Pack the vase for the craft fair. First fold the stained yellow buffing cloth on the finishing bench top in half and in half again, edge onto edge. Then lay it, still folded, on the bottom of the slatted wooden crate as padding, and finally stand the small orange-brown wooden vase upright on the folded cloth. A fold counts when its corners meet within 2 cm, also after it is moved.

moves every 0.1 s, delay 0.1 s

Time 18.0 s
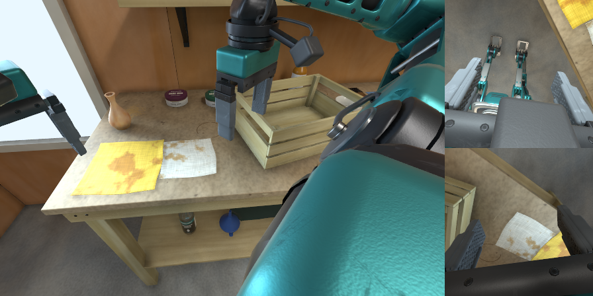C542 R510554325500600500437500423094e581517333 L436554296500600500563500577094e407500228

hold
L498500495
L495500487
L491500475
L487500464
L484499457
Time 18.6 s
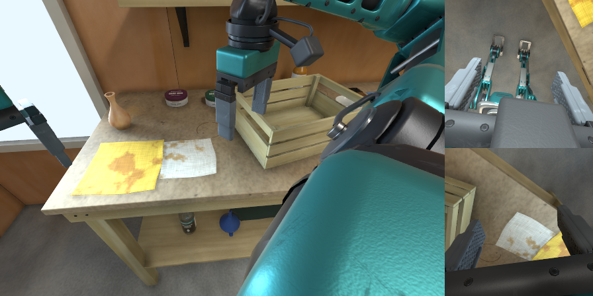C542 R510554325500600500437500423094e581517333 L432554283500600501563500577094e401499218

L483500455
L484500456e486500456
L484500457e489501456
L487500464e492503463
L491500475
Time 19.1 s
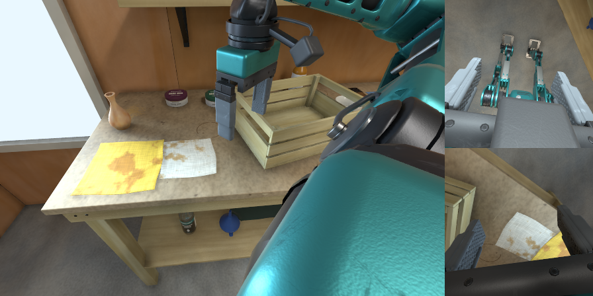C542 R510554325500600500437500423094e581517333 L423554261500600501563499577094e393501195

L495500487
L498500495
hold
hold
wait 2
R498500502499503501500
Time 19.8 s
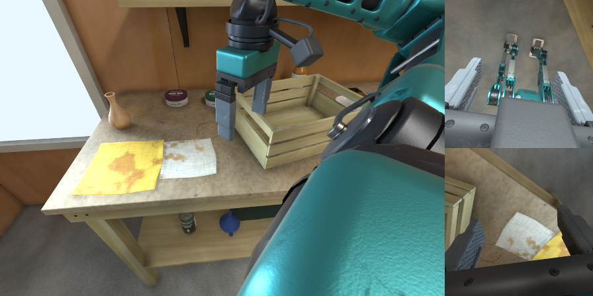C542 R510554325500600500437500423094e581517333 L423554258500600500563500577094e393501191

R494500505497506504500
R489501509494510506500e499512503
R485501513492514507500e499511503
R482502516490518508500e497517505
R479504519488521509500
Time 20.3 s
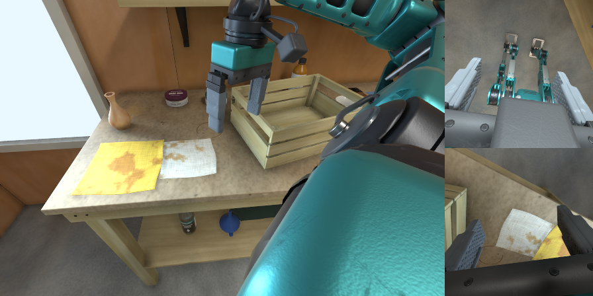C542 R503555331487599488422483440094e580524335 L423554258500600500563500577094e393501191

R475506524486524509500e492526508
R472509527483526509500e487529510
R468513529481527507500e484531510
R464516530480528505500e478530511
R460521530479529503500e474526511
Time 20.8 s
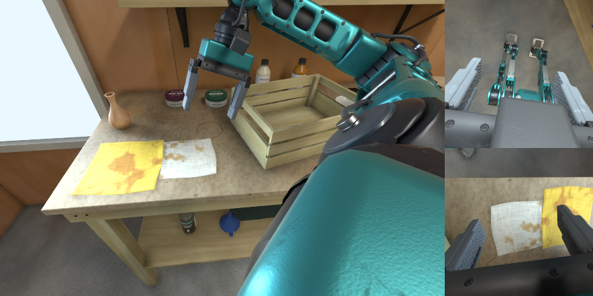C542 R487561346463588469409459495094e572540340 L423554258500600500563500577094e393501191

R458527528478528500500e469524511
R455531526478528496500e464521511
R451534523479527493500e461517510
R450536520481525491500e457513509
R450536517484524489500e455509507
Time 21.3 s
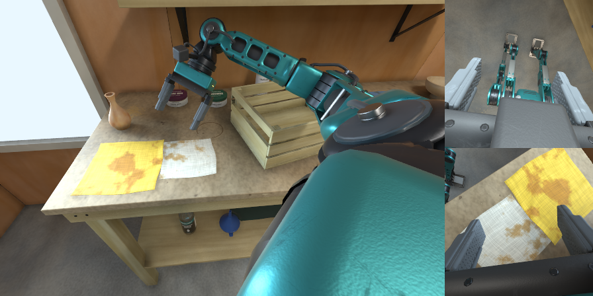C542 R464576358452577458417475550094e550551346 L423554258500600500563500577094e393501191

R451535514488524487500e453503506
R454533512491523485500e453498504
R458528513494521485500e454495500
R463523515498521486500e456491499
R468518516501520487500e461486497
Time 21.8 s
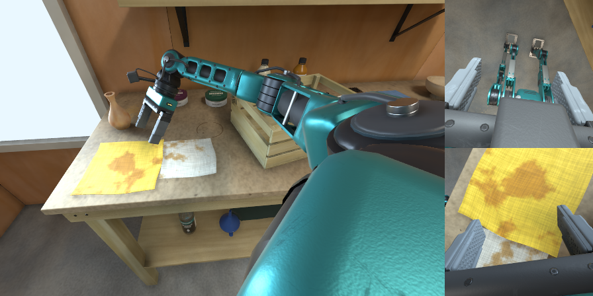C542 R439594366456581463444508583094e523550347 L423554258500600500563500577094e393501191

R473511518504518489500e465484496
R476505520506517490500e467484494
R481500520507516492500e473485494
R485496519507514494500e477485494
R488493518507512496500e480487495
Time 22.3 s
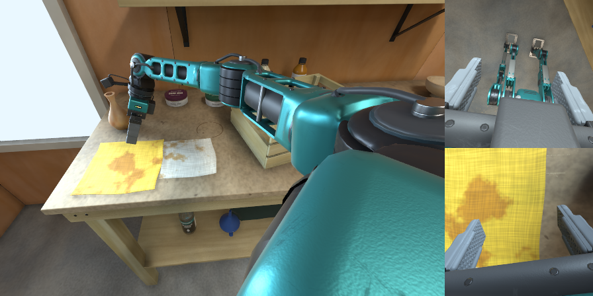C542 R425598377464592486479507597094e506542344 L423554258500600500563500577094e393501191

R490493515506509497500e485489494
R494494511505507498500
R496495507503504499500
R499498503
hold
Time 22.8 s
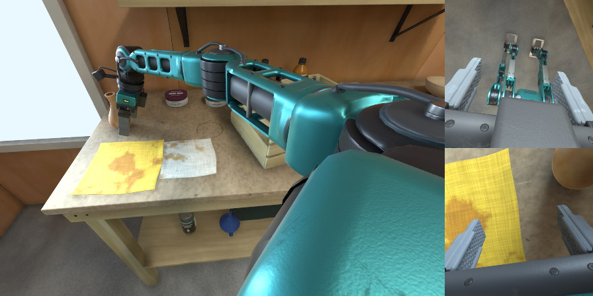C542 R421595382466594496490500599094e500538342 L423554258500600500563500577094e393501191

R500500500
hold
R500500500500501500489
R500503499
R501508498500500499477
R501511497500499498500
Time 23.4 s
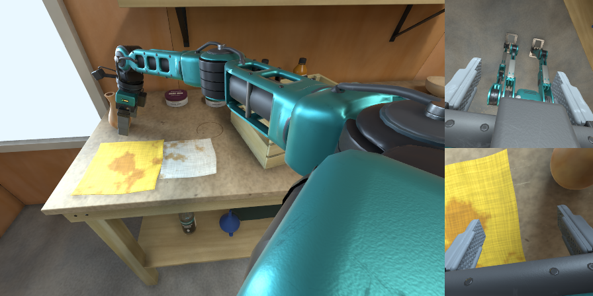C542 R421596382466594497491500600094e500538342 L423554258500600500563500577094e393501191

R500511497500500498464
R500512497500500498500
R500512496501500498460
R500511497501500498464
R500511498500500499460
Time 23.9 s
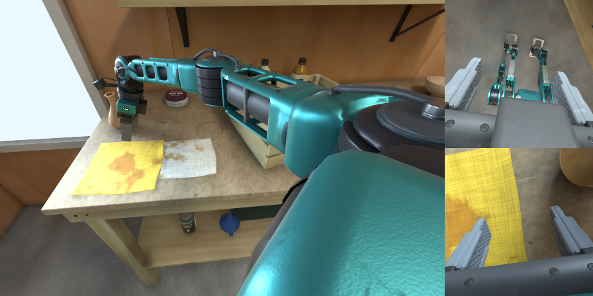C542 R422603380470595497490500600065e499541341 L423554258500600500563500577094e393501191

R500511497500500499500
R501511497500500498476
R500511497
R500512498
R500512500
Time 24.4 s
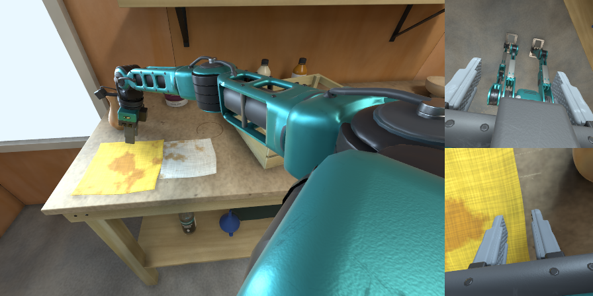C542 R422608379472596497490500600032e497544340 L423554258500600500563500577094e393501191

R500511500
R500507500
hold
R500506500500500499500
hold
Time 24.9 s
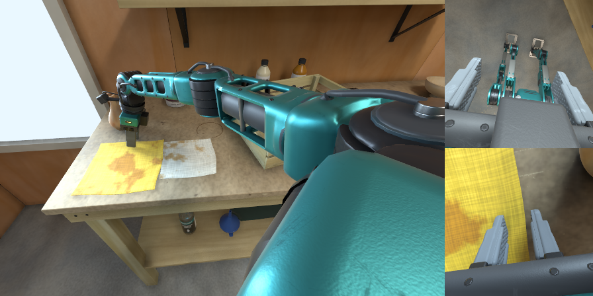C542 R422611379472596497490500600032e496545339 L423554258500600500563500577094e393501191

hold
R500504500501500500492
R500503500500500500484
R500502500
hold
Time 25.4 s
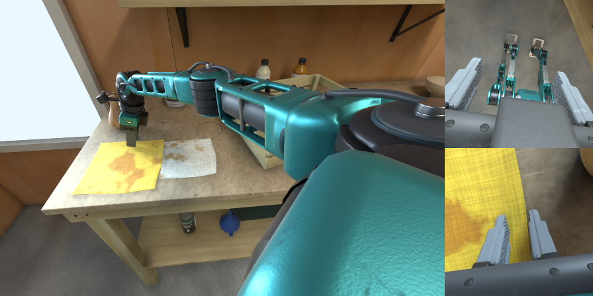C542 R422611379472596497490501600016e496545339 L423554258500600500563500577094e393501191

hold
R500502501501500500492
hold
hold
R501502501500500500503
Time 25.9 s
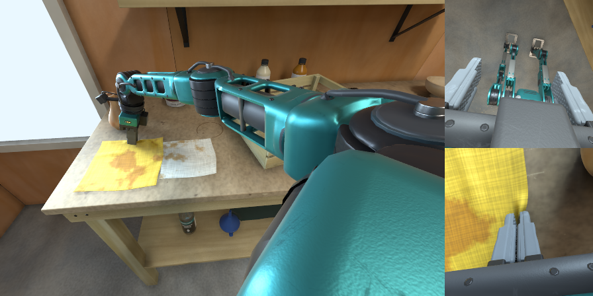C542 R422611379472596497490500600006e496545339 L423554258500600500563500577094e393501191

R501502500500500500495
hold
hold
hold
hold
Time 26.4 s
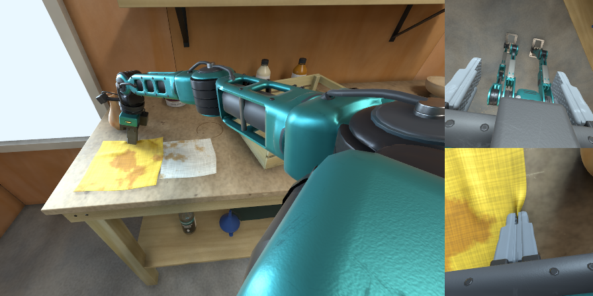C542 R422611379472596497490500600002e497545339 L423554258500600500563500577094e393501191

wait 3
R500501500501500499500
R501497496503501498500
R501491491506501498500
R502487486509502498500
R502488481511503497500
R502492476513503496500
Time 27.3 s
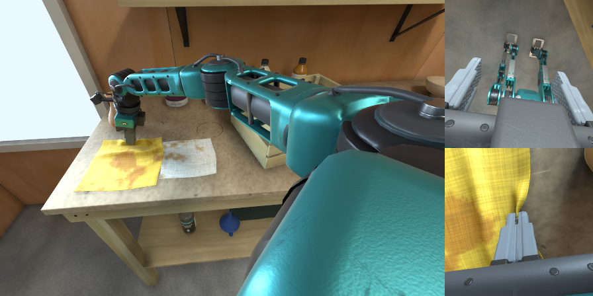C542 R422606373476596511493487599002e504540344 L423554258500600500563500577094e393501191

R503495471516503495500
R503498468517502495500
R503500467517502495500
R503501467517502494500
R502501467518502495500
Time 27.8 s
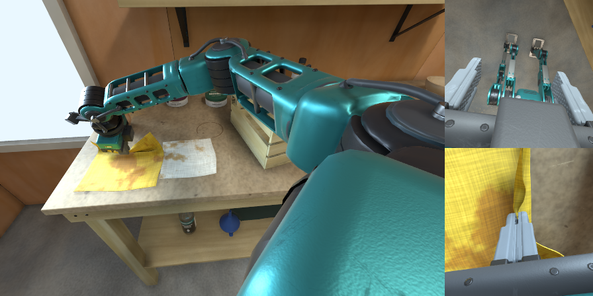C542 R424605357485591539495459591002e501534343 L423554258500600500563500577094e393501191

R503501469517502495500
R503501471515502495500
R502502475511501496500
R502503479507501498500
R502505483
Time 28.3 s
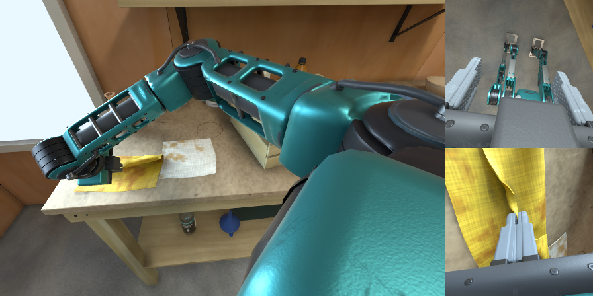C542 R425606341493577563492437577002e490535336 L423554258500600500563500577094e393501191

R501506485
R501504491
hold
hold
hold
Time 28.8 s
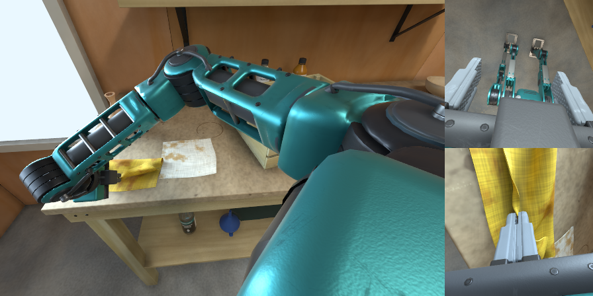C542 R426608336494577564493436576002e488536335 L423554258500600500563500577094e393501191

hold
R500500500500500500510
hold
hold
hold
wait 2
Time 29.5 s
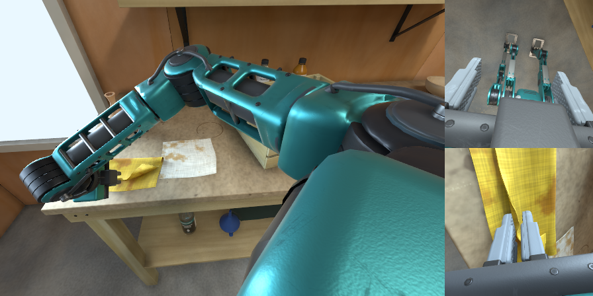C542 R426608336494577564493436576012e488536335 L423554258500600500563500577094e393501191

R499500500500500500508
R499499500
hold
hold
hold
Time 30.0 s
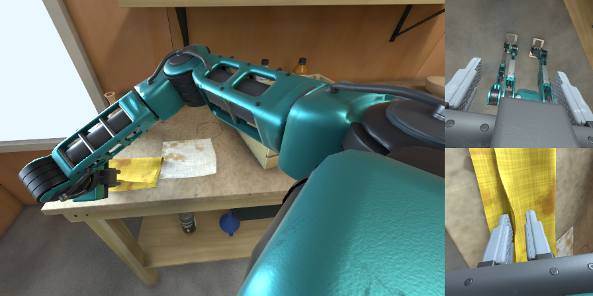C542 R426607336494577564493436576020e488536335 L423554258500600500563500577094e393501191

hold
R501498496
R502495490
R501491488500502501500
R500489492499506503500
R500488497497509505500
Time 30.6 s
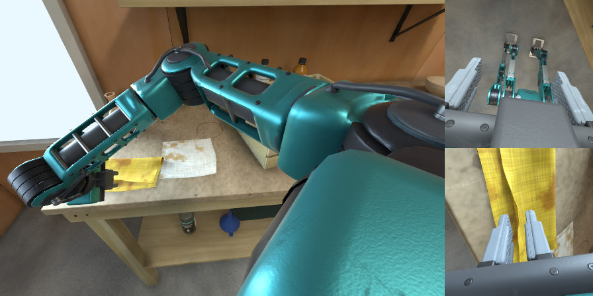C542 R426604332495577564497436577020e487534334 L423554258500600500563500577094e393501191

R500486501497512506500
R500487502497511506500
R500491502498508505500
R500495501
R500498501500502501500
